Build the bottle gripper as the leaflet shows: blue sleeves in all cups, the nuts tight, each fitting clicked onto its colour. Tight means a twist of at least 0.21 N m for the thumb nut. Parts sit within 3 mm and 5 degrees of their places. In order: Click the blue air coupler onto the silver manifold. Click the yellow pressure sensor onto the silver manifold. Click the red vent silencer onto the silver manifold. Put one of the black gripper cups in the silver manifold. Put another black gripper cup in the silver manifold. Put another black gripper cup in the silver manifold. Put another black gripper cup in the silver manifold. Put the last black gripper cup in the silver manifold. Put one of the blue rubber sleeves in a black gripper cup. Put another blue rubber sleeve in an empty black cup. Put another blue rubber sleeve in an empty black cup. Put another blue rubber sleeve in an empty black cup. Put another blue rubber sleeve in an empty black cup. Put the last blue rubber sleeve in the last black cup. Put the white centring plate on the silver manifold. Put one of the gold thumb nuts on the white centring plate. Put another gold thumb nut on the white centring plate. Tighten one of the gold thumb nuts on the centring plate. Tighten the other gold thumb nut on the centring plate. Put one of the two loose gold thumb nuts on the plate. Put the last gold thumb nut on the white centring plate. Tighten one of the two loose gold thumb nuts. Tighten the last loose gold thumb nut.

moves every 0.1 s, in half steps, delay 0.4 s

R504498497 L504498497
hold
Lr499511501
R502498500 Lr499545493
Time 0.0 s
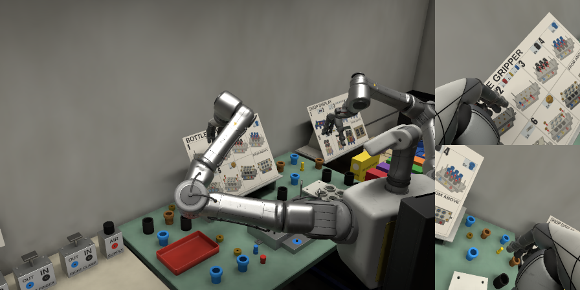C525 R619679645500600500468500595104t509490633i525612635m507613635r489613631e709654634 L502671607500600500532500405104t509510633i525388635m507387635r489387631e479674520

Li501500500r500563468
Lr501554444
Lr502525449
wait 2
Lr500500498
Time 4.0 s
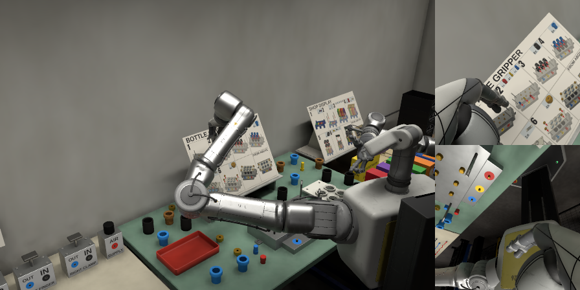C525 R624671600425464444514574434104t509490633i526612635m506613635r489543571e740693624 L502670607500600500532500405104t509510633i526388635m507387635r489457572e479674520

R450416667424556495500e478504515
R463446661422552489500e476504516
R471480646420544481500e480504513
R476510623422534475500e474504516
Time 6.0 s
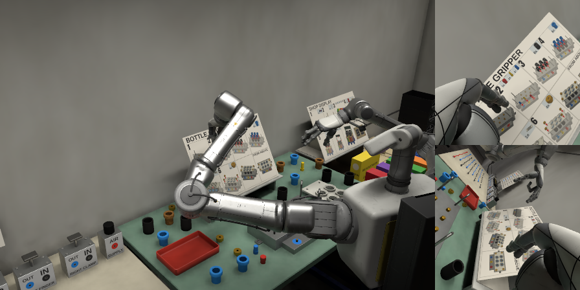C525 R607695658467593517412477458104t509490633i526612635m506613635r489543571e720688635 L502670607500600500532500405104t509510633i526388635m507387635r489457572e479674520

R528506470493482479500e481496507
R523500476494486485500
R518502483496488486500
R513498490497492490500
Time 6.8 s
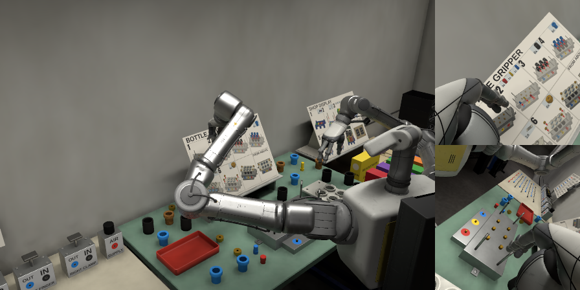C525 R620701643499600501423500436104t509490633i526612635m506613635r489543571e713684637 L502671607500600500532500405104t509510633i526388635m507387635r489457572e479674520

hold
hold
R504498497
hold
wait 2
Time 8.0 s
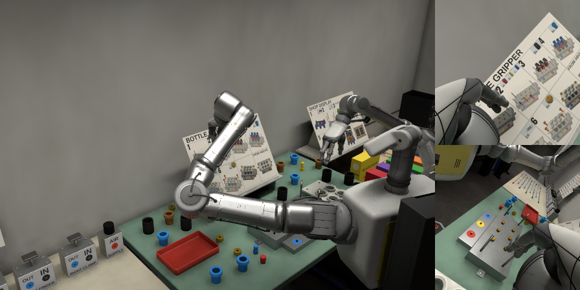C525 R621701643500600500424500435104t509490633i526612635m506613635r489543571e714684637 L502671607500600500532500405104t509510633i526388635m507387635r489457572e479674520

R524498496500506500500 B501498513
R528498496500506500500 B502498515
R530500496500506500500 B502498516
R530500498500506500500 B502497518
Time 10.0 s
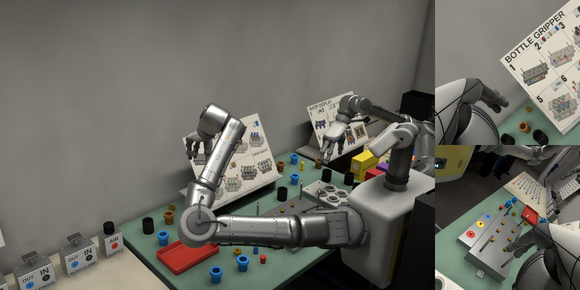C525 R621700643499600500424500435104t509490633i526612635m506613635r489543571e718680650 L483670573500600500557500418104t509510633i526388635m507387635r489457572e485674482

R526498498500506500500 B502497515
R522498497 B501498513
R520500497500504500500 B501499511
R516498498500504500500 B501499509
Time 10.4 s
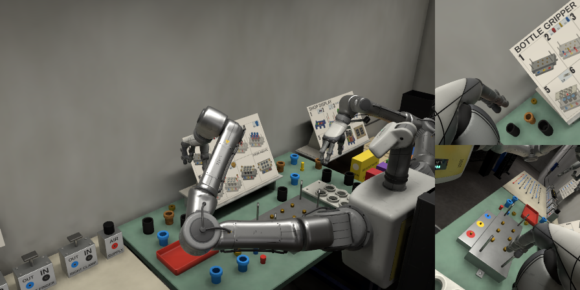C525 R620701643500600500424500435104t509490633i526612635m506613635r489543571e719677651 L480670566500600500561500421104t509510633i526388635m507387635r489457572e487674475

R512498498 B501499507
R508500499500502500500 B501499505
R506500499
hold
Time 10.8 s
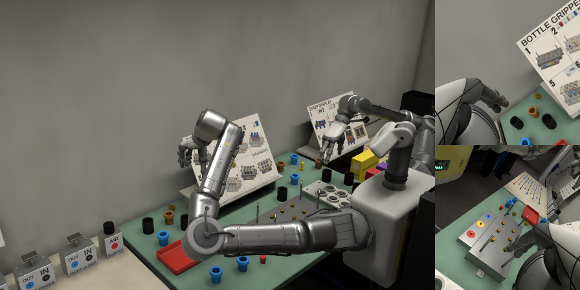C525 R620700643500600500424500435104t509490633i526612635m506613635r489543571e720675652 L479670561500600500564500423104t509510633i526388635m507387635r489457572e489674470

hold
hold
hold
hold
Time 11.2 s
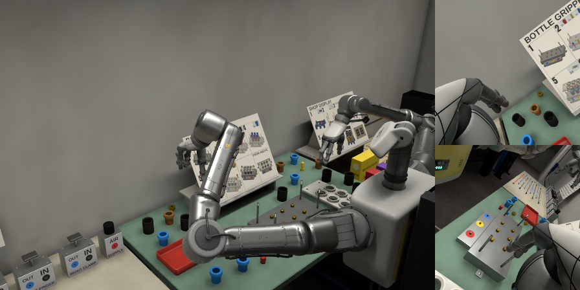C525 R620701643500600500424500435104t509490633i526612635m506613635r489543571e720674652 L478670559500600500565500424104t509510633i526388635m507387635r489457572e489674470

Re498498502 L502500498e500498500
R502500498 Le500496498
hold
Re500494500 Le500494498
Re500488500 Le499492494
Re502486500 Le499488494
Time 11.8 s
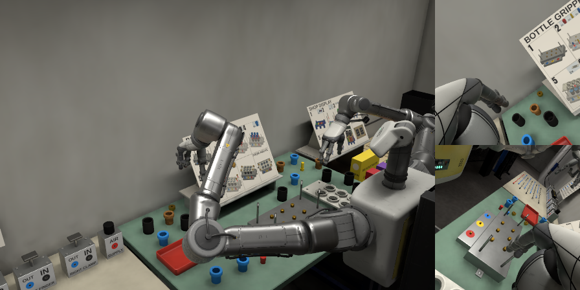C525 R620701643500600500424500435104t509490633i526612635m506613635r489543571e720673652 L478670559500600500565500424104t509510633i526388635m507387635r489457572e489674469

Re502486500 Le501488492
Re502486500 Le501488492
Re502484500 Le501486492
Re502482502 Le501484492
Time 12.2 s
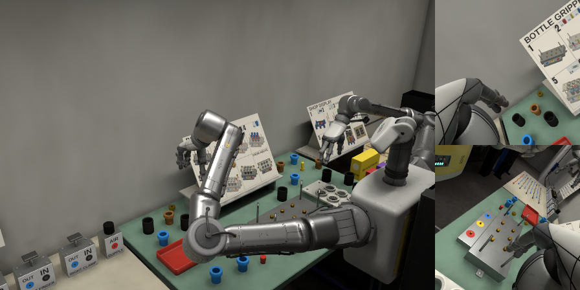C525 R620701643500600500424500435104t509490633i526612635m506613635r489543571e721670651 L478670559500600500565500424104t509510633i526388635m507387635r489457572e490672467

Re502480500 Le501482490
R502500500e502478500 L502500498e502480488
Re502480500 Le502482490
Re500482500 Le501482492
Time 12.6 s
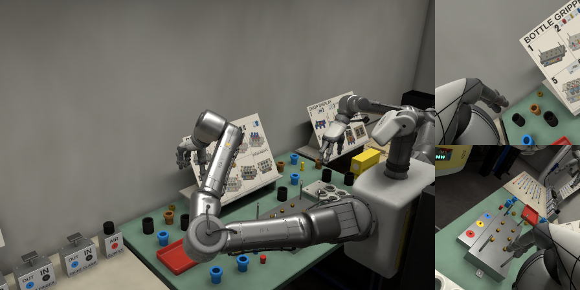C525 R620701643500600500424500435104t509490633i526612635m506613635r489543571e722666651 L478671559500600500565500424104t509510633i526388635m507387635r489457572e490668465

Re500482502 Le501484494
Re500480502 Le503482491
Re502476502 Le502478490
R502500498e500476500 Le505476491
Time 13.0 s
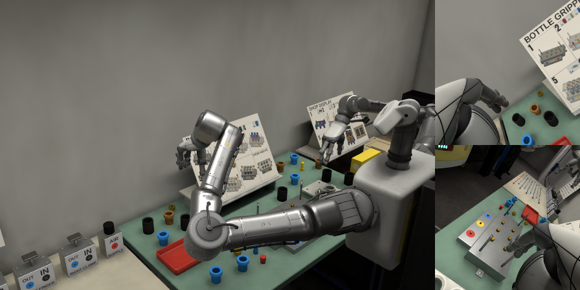C525 R620701643500600500424500435104t509490633i526612635m506613635r489543571e723661651 L478671559500600500565500424104t509510633i526388635m507387635r489457572e491664462

Re500480500 Le503480493
Re498482500 Le503482493
Re498484500 Le503484495
R502498498e498482500 Le503482495
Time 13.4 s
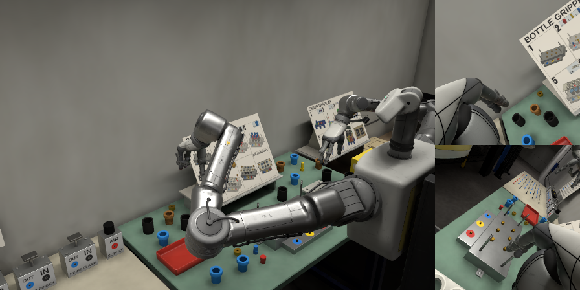C525 R620701643500600500424500435104t509490633i526612635m506613635r489543571e723656650 L478671559500600500565500424104t509510633i526388635m507387635r489457572e492659459

Re498478500 Le503480495
Re498480500 Le503480495
Re498484500 Le503482495
Re498484500 Le504484497
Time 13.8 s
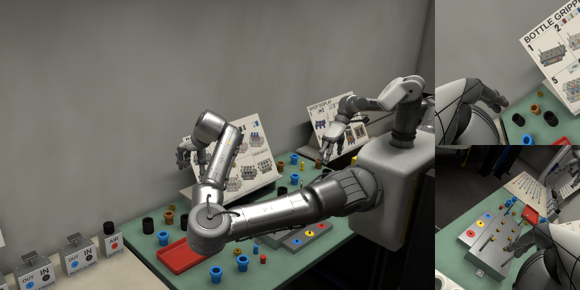C525 R620701643500600500424500435104t509490633i526612635m506613635r489543571e723651650 L478671559500600500565500424104t509510633i526388635m507387635r489457572e493654457

Re498482500 Le504484497
Re498484500 Le504484497
Re498488498 Le504486499
Re496486499 Le504484499
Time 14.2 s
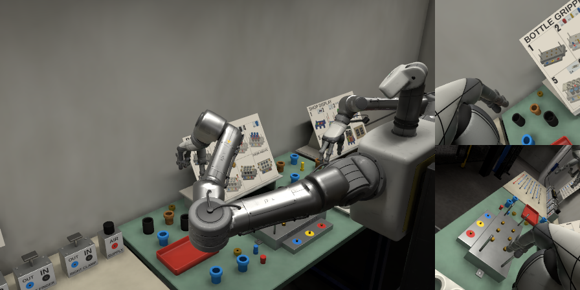C525 R620701643500600500424500435104t509490633i526612635m506613635r489543571e723647650 L478671559500600500565500424104t509510633i526388635m507387635r489457572e494650455

Re496484499 L502498498e506484499
Re496484499 Le506484499
Re496482499 Le506484499
Re496484499 Le506484499
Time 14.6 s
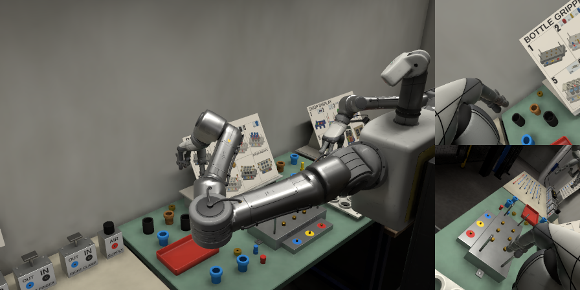C525 R620701643500600500424500435104t509490633i526612635m506613635r489543571e723643650 L478671559500600500565500424104t509510633i526388635m507387635r489457572e495646454

Re495486497 Le506484499
R502496498e495486497 Le506486501
Re496488499 L502496500e504490501
Re496492499 Le502492502
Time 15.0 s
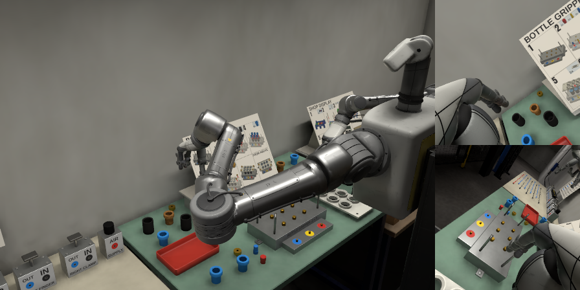C525 R620701643500600500424500435104t509490633i526612635m506613635r489543571e723639649 L478671559500600500565500424104t509510633i526388635m507387635r489457572e496642453

Re496492499 Le502492502
Re496492499 Le504492501
hold
Re496496499 Le502496502
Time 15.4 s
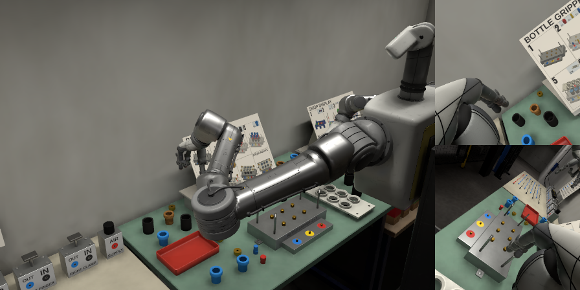C525 R620701643500600500424500435104t509490633i526612635m506613635r489543571e722636649 L478671559500600500565500424104t509510633i526388635m507387635r489457572e498639452

hold
Re496494501 L502496498e502494502
hold
hold
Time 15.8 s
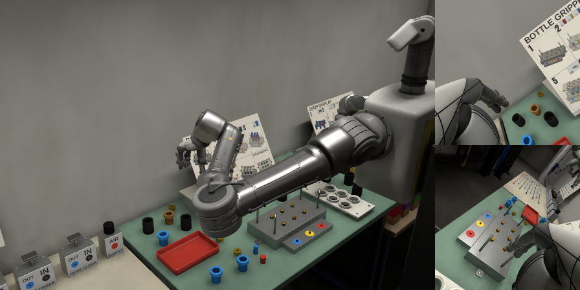C525 R620701643500600500424500435104t509490633i526612635m506613635r489543571e722635648 L478671559500600500565500424104t509510633i526388635m507387635r489457572e499638452

hold
hold
R499496518500512500500t500503501i500498501m500499500 L518514497500514500500t500497501i500502501m500501500
R494500543500522500500t501506501i500495501m500495500 L534534497500526500500t501494501i500505501m500505500
